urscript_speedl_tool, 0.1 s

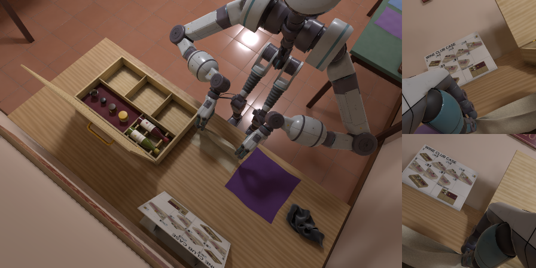R 109 1287 607, -13 93 -34, -60 -35 -72, 0, tips 21 45 155, 30 63 155, 5 62 155. L 304 1287 460, -32 92 -20, 53 35 77, 0, tips 21 -46 153, 31 -63 155, 6 -64 154. Base. Camera 2197, 7 91 40, 100 -8 0

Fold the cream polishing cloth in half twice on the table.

speedl(in_tool([-0.007, -0.073, 0.014, -0.15, 0.01, -0.01]), a=5) # right
rq_move(255) # right
set_thumb([0.000, 0.000, 0.000]) # right
set_index([0.000, 0.000, 0.000]) # right
set_middle([0.000, 0.000, 0.000]) # right
speedl(in_tool([-0.012, 0.074, 0.014, 0.16, -0.01, -0.01]), a=5) # left
rq_move(255) # left
set_thumb([0.000, 0.000, 0.000]) # left
set_index([0.000, 0.000, 0.000]) # left
set_middle([0.000, 0.000, 0.000]) # left
set_base([0.000, 0.000, 0.00])
